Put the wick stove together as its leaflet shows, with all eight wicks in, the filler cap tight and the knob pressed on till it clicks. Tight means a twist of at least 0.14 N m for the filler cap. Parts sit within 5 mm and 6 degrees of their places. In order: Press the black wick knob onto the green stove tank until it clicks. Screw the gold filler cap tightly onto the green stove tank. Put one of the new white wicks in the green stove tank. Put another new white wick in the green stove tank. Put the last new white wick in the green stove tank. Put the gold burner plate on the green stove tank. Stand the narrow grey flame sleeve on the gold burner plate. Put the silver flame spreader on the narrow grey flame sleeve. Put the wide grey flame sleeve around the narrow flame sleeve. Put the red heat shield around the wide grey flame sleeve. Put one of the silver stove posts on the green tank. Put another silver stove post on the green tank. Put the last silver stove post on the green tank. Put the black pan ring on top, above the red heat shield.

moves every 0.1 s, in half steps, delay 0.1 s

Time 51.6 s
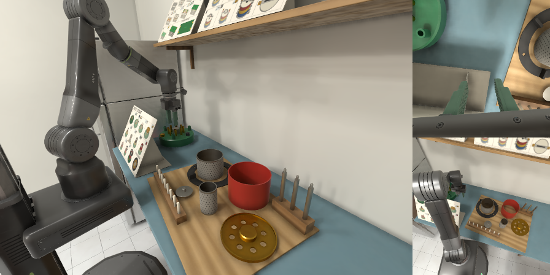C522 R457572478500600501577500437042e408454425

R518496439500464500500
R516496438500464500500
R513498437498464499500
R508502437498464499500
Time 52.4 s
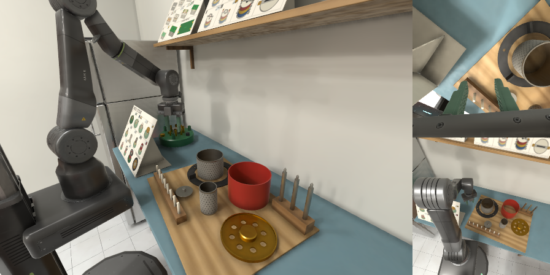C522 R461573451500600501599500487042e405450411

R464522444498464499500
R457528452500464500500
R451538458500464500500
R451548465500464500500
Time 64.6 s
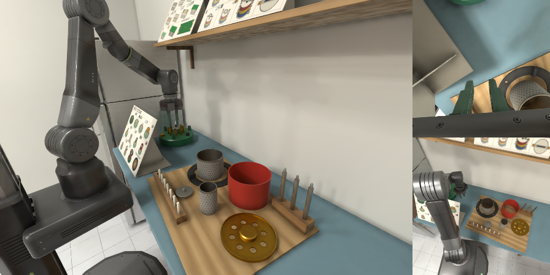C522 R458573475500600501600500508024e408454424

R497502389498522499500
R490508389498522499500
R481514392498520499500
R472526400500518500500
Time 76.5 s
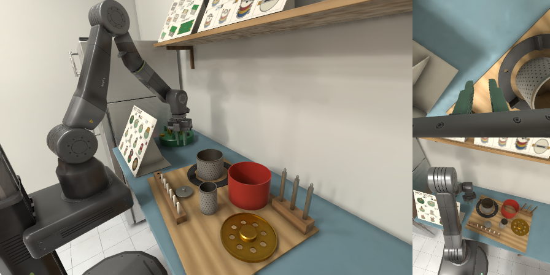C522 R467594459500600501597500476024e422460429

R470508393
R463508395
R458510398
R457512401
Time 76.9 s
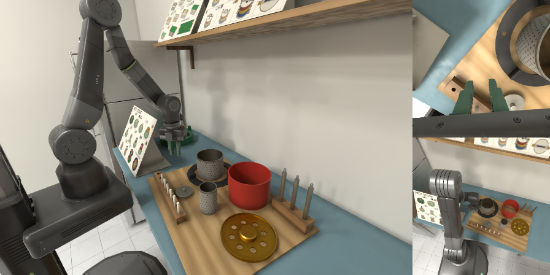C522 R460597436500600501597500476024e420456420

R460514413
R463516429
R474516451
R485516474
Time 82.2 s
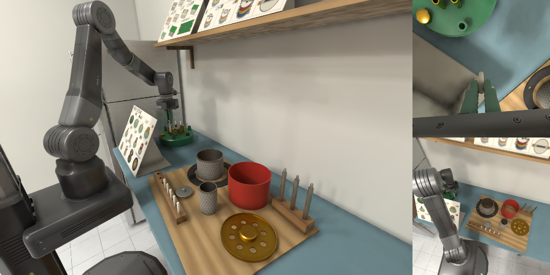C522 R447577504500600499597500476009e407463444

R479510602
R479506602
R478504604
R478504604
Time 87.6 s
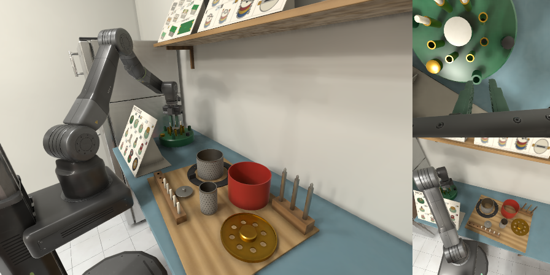C522 R451591521500600501597500476024e413473457

R537502394
R537502394
R535502396
R533502395
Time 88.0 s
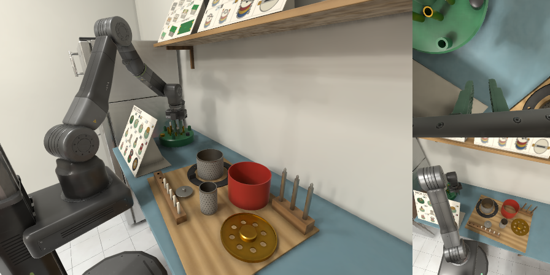C522 R460592498500600501597500476024e417467446

R529500394
R523500392
R518500390498500499500
R511502390
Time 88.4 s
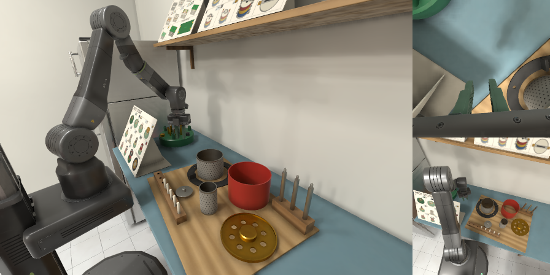C522 R466592474500600501597500476024e420461435

R505502390
R499504390
R490506389
R484506389
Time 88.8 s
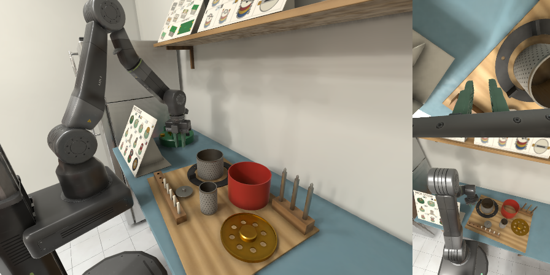C522 R467593450500600501597500476024e421457424

R479508392
R474512394
R472514396
R470516399
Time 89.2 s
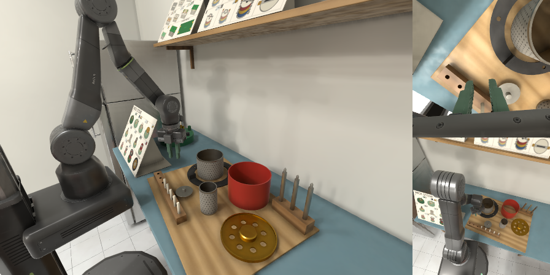C522 R462596427500600501597500476024e421455415

R472520413
R475522430
R484522454
R491518476
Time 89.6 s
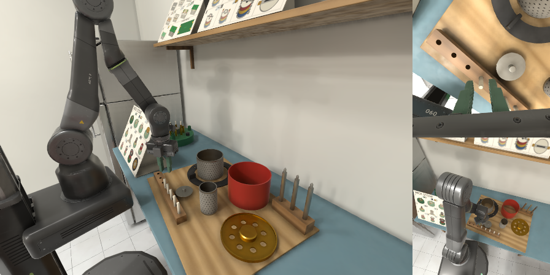C522 R457599410500600501597500476024e423455410

R497510491
hold
hold
R497500501
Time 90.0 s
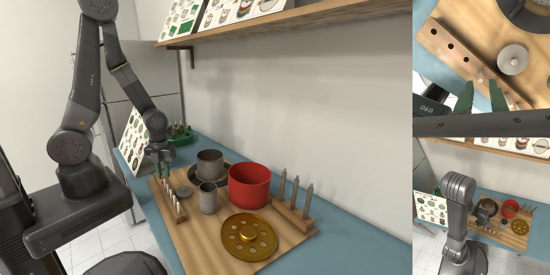C522 R456602407500600500597500476024e426456411

R497508503
R499520504
R501526503
R499528502
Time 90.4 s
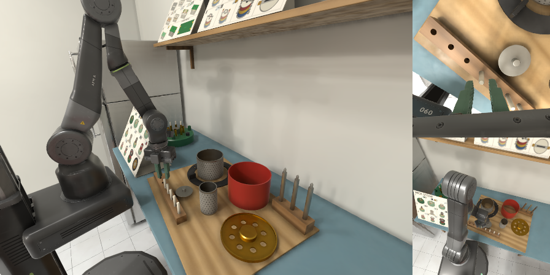C522 R456605408500600500597500476024e431458413

R498524499500500500500
R498518499
R498510499
hold
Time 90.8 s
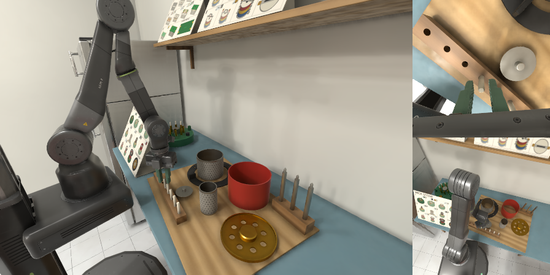C522 R456610408500600500597500476024e436461416

hold
R500498500500500500484
hold
hold
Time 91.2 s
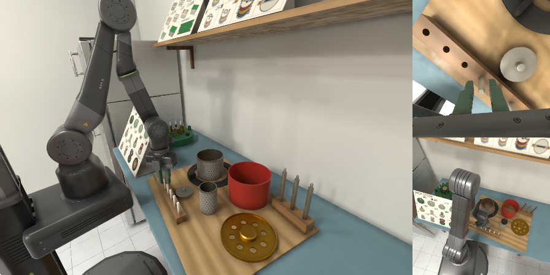C522 R456610408500600500597500476022e436461416

hold
R498496499
R498482499
R498466499500500500497
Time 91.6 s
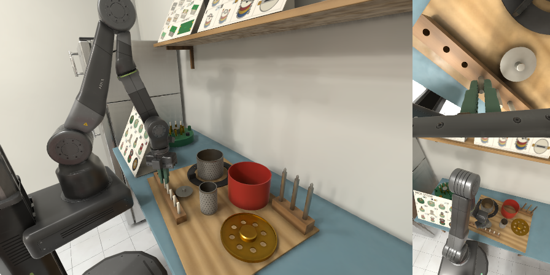C522 R456608408500600500597500476009e434460415

R497456501
R500454506
R508462528
R515472551
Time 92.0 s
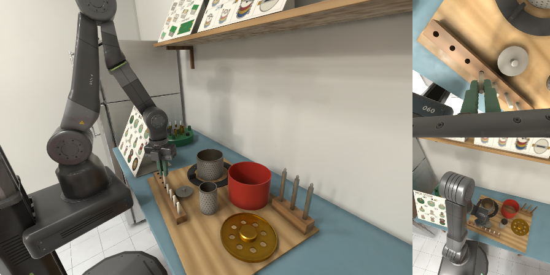C522 R456599410500600500597500476009e423454410

R521480577
R523486594
R525490601
R525492603
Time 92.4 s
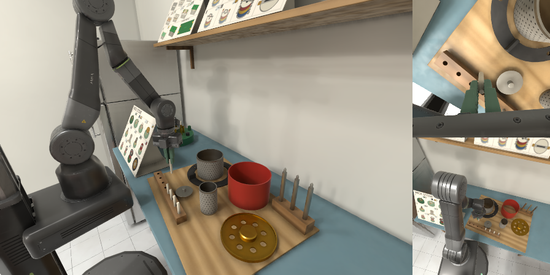C522 R461596427500600500597500476009e420455415

R522492604
R518490603
R514488604
R508488604
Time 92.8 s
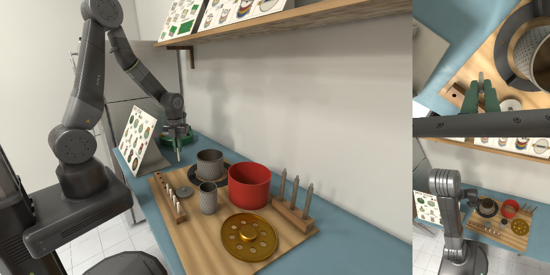C522 R466594453500600499597500476009e421458427

R503488604
R501488604
R499486603
R497484602
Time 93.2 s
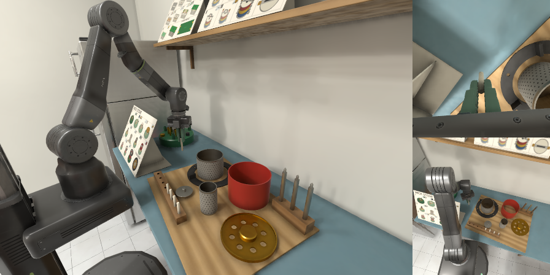C522 R466592473500600499597500476009e420461435

R495486604
R495486604
R495486604
R494484601
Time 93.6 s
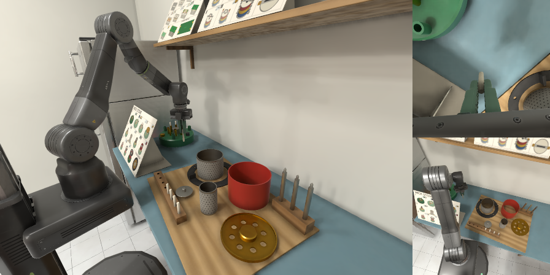C522 R466588499500600499597500476009e419468448

R490484600
R487482601
R485482602
R485482602
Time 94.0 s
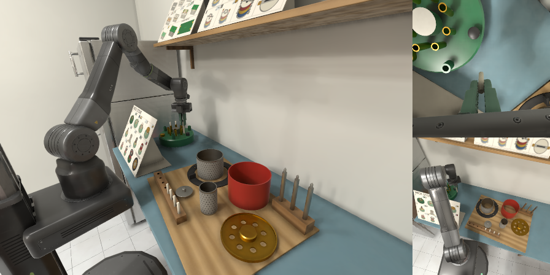C522 R463585522500600499597500476009e418476459

R484484600
R483486596
R484490585
R487496570
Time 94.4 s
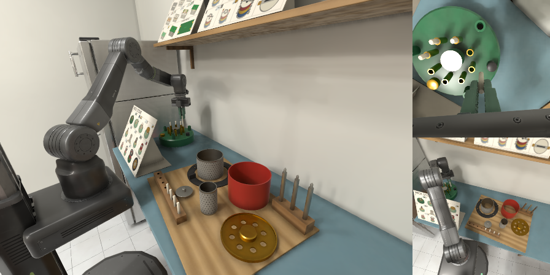C522 R460582541500600499597500476009e416484467

R491502546
R494508525
R497504509
hold
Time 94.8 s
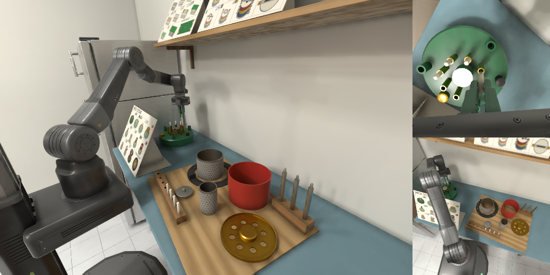C522 R458583551500600500597500476009e416492475

hold
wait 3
R501496496
hold
R499498496
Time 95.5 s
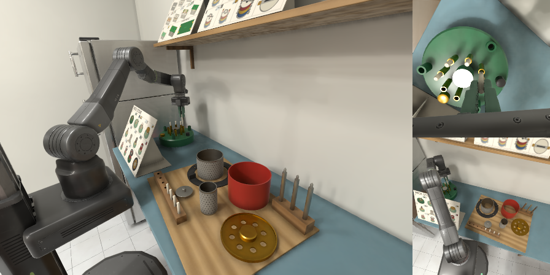C522 R458583551500600500597500476009e416492475

R499498496
hold
R501500498
R501508498
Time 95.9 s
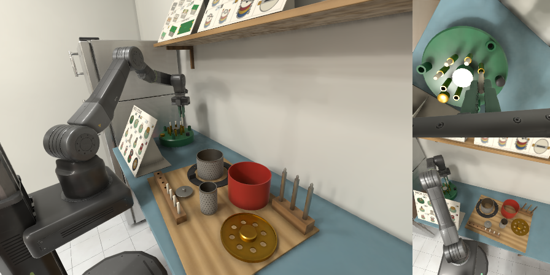C522 R458583551500600500597500476009e416492474

R499514497
R499516496
R499518497
R501526498
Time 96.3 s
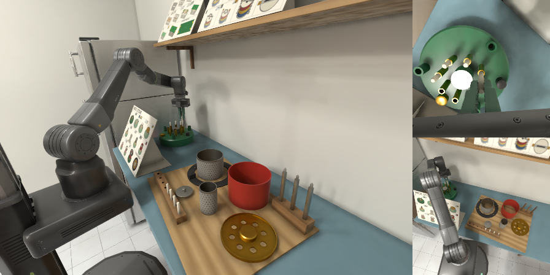C522 R458587551500600500597500476009e416493475

R501534498
R501538496
R499536496
R499526497
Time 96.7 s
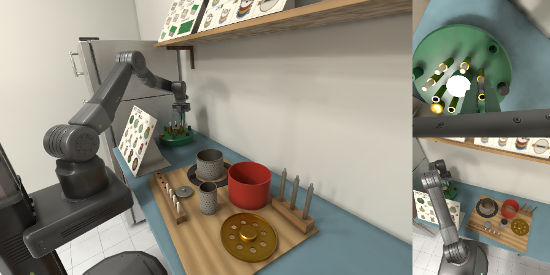C522 R458595551500600500597500476009e417496478

R499516497
hold
R501500498
hold
hold
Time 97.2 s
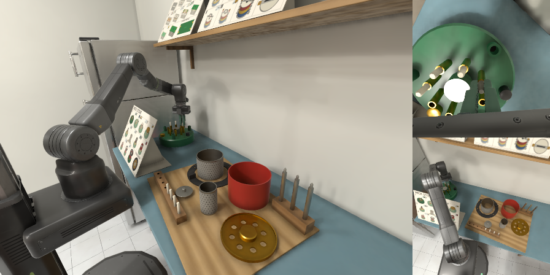C522 R458597551500600500597500476009e417497478

R501500498500500500515
hold
hold
hold
hold
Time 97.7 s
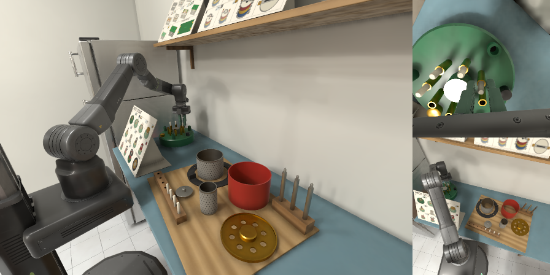C522 R458598551500600499597500476024e417498478

hold
R499486497
R499470497
R501464492
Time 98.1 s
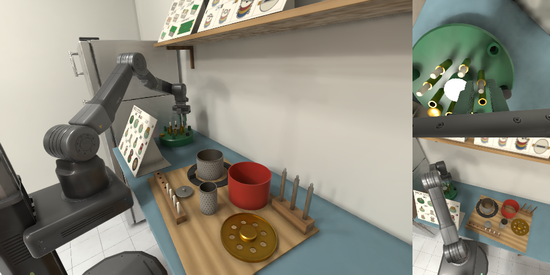C522 R458595551500600500597500476024e417496478

R502468482
R506478462
R510490432
R513500410
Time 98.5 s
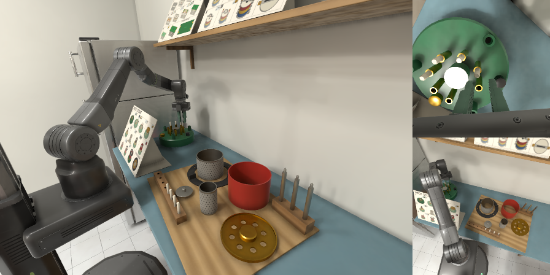C522 R459591545500600500597500476024e417492474

R513508397
R513512392
R515512391
R515512391500500500500
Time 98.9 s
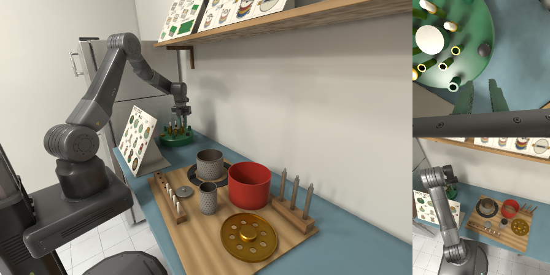C522 R462593523500600500597500476024e418480463

R515514391
R513512392
R513510392
R513508392
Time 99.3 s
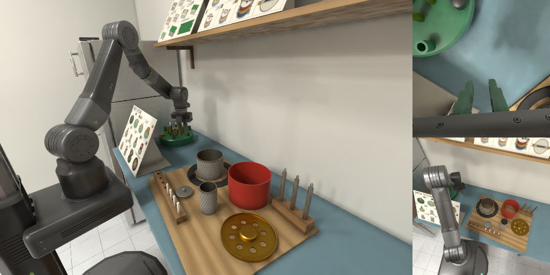C522 R466596496500600500597500476024e421470450

R511508392
R509506391
R509506391
R507506391
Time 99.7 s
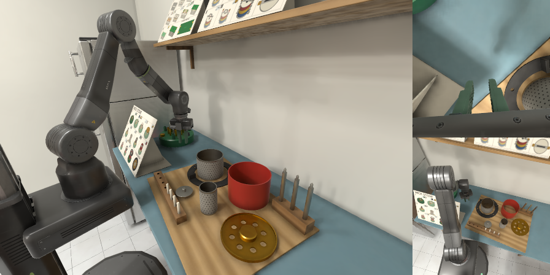C522 R468598473500600501597500476024e424465439

R503508391
R496508393
R492508392
R489502393
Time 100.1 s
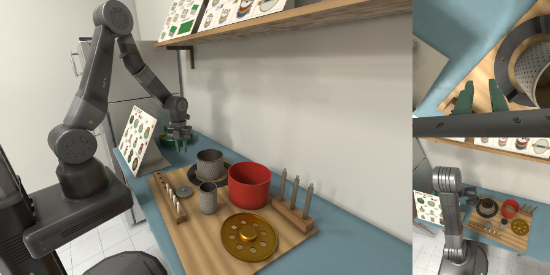C522 R468600449500600501597500476024e426461429

R485500392
R484498391
R483496393
R483496393
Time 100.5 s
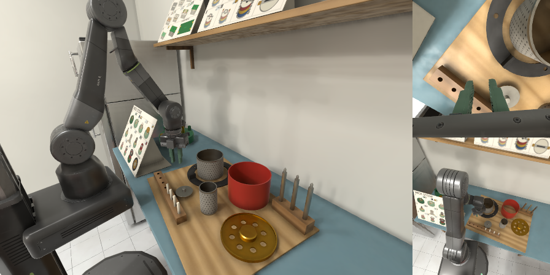C522 R465600425500600501597500476024e426457418

R485498394
R484500402
R486502415
R487506437
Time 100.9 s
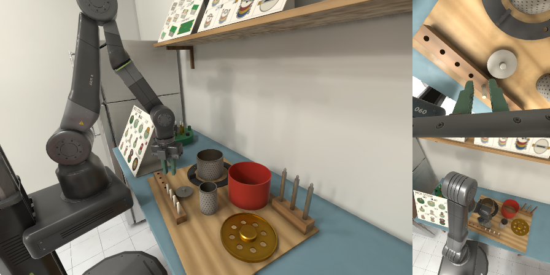C522 R461600404500600501597500476024e427455407

R492510461
R498510480
hold
hold
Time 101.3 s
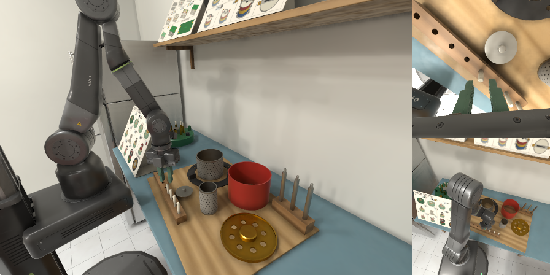C522 R461602398500600500597500476024e430456405

hold
R498500499
hold
R497506501
R497516503
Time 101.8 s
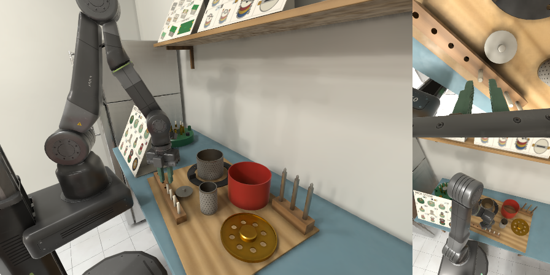C522 R461602398500600500597500476024e430457405

R499524504
R499528504
R499526502
R498522499
